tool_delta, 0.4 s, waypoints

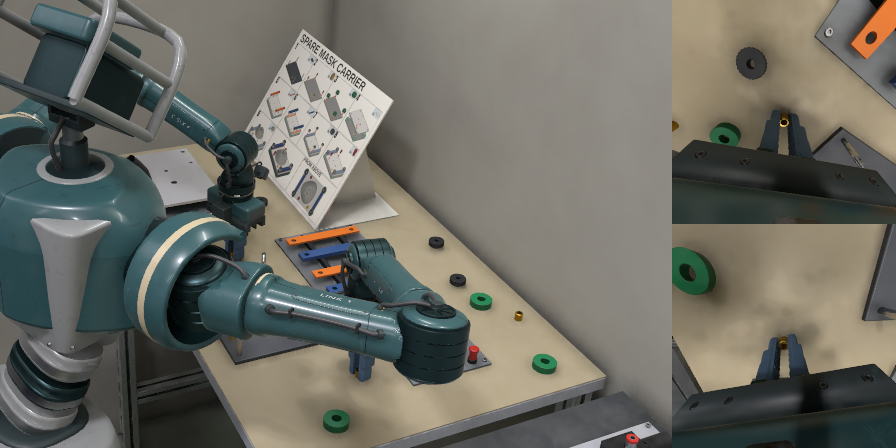R 103 987 1234, 1 100 0, -60 0 80, 12. L -128 987 1568, -1 100 1, 74 1 -68, 12. Base. Camera 1002, 3 50 86, 100 -6 0

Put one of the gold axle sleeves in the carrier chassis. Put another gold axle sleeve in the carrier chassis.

R509604416500500501488 L497576420500500502488 B500500500
